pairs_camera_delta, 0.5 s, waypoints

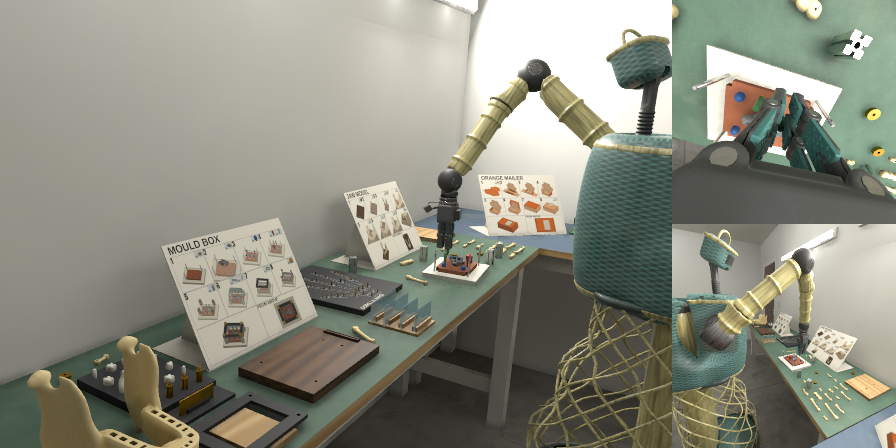R 397 71 2126, -4 97 22, 44 -18 88, 8. Base. Camera 1487, 4 -97 -22

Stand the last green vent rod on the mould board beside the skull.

position x=-1 y=+16 z=+4 rotation rx=+0.1 ry=+0.0 rz=+0.1 grip=-8 | base forward=+0 left=+0 turn_left=+0.0
